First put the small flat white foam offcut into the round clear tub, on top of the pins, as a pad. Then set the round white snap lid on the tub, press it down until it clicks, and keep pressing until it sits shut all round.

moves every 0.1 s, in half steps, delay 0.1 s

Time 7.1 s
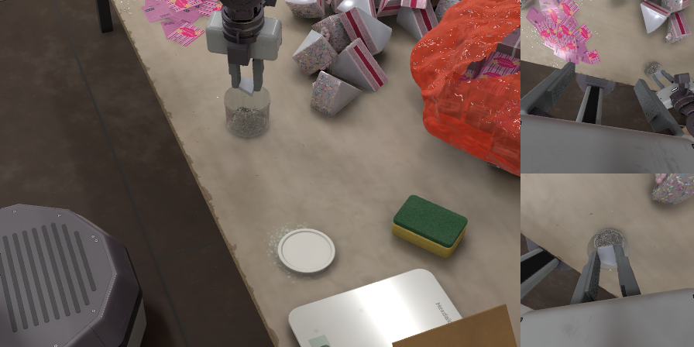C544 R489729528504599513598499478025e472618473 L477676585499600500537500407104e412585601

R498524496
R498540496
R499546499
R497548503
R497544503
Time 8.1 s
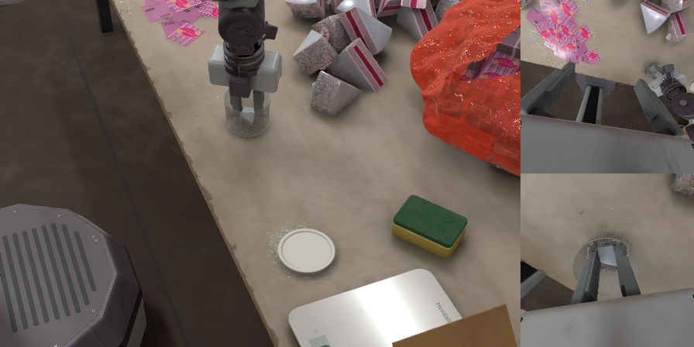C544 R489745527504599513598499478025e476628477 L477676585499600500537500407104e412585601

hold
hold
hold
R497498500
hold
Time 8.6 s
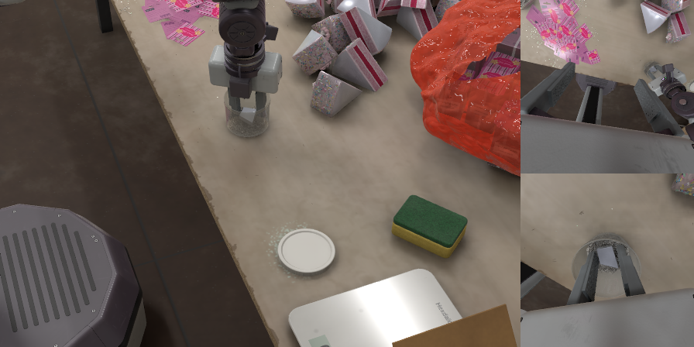C544 R490745527503599513598500478031e476629477 L477676585499600500537500407104e412585601

hold
hold
hold
hold
R499476501
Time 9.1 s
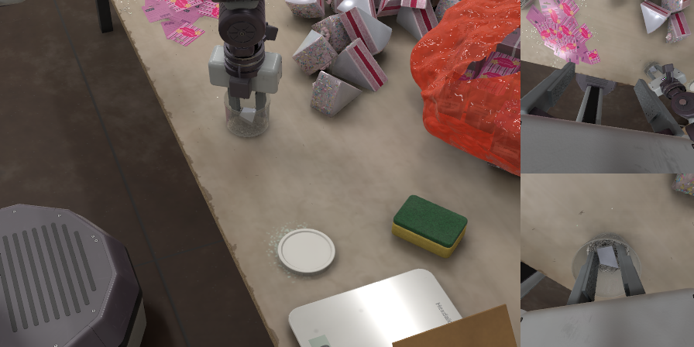C544 R489745527503599513598500478031e476629477 L477676585499600500537500407104e412585601

R500452500
R499430499
R498422493500502500504
R509434467501514499500
R517458437504530498510
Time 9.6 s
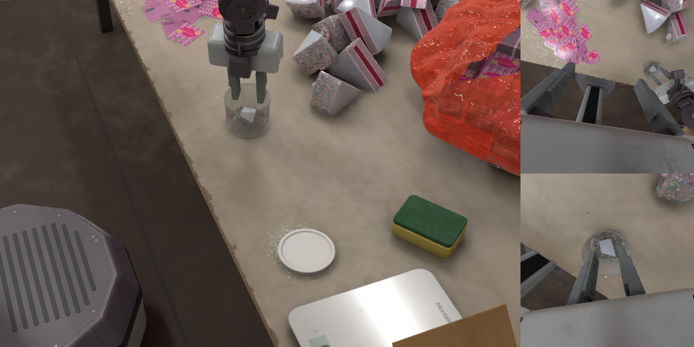C544 R490732527504599514597499478033e472620473 L477676585499600500537500407104e412585601

R521480418507538498500
R522488414506538497513
R525494414506538497500
R526498415504538496515
R526502415504538496500
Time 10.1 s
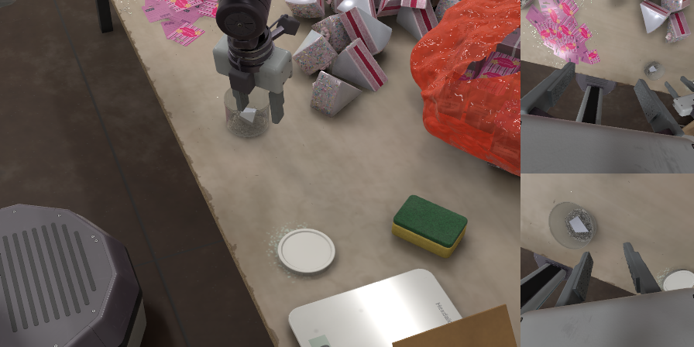C544 R496726506511598517586500448053e463620451 L477676585499600500537500407104e412585601

R528504414503538497515
R529506412504540496500
R528508414503540494515
R526512413503538494500
R526514413503538494516
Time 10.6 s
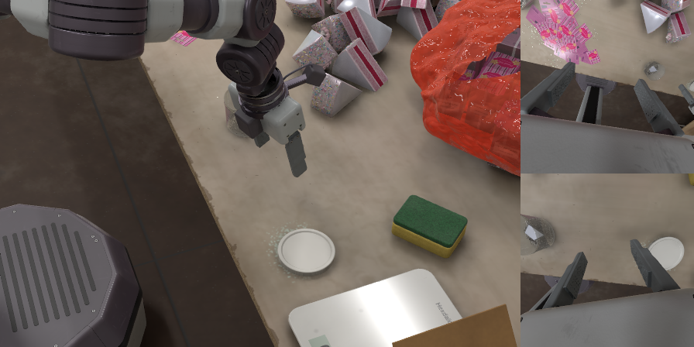C544 R503728483520597515562500422077e452627434 L477676585499600500537500407104e412585601

R526518413503538494500
R525522414501538493516
R521526421501538493500
R519530433501538493506
R511528453500538494500
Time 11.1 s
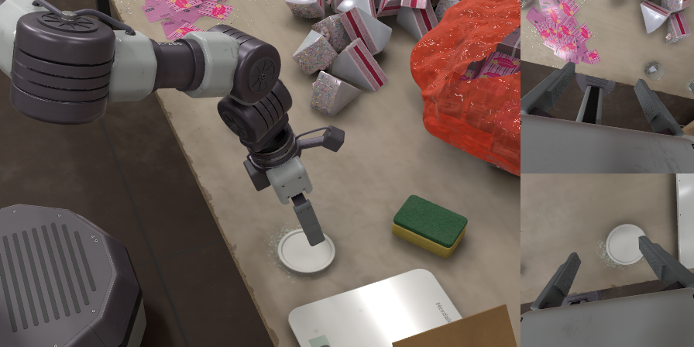C544 R510734461529595510532500405103e444637424 L477676585499600500537500407104e412585601

R506522473500536494500
R502510491500522494500
R499502499500508497500
hold
hold
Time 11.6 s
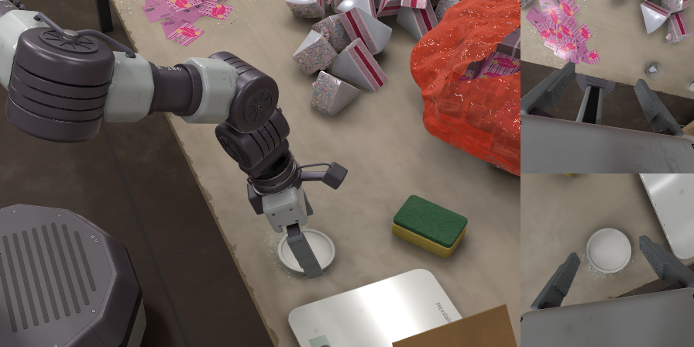C544 R513739454534594502508500400104e443641423 L477676585499600500537500407104e412585601

hold
hold
hold
hold
R497506503
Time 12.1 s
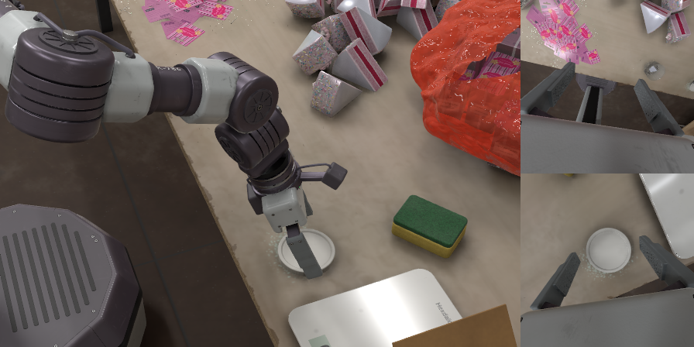C544 R512739454534594502508500400104e443641423 L477676585499600500537500407104e412585601

R496514504
R496516504
R497512503500500500486
R499508501
R499508501
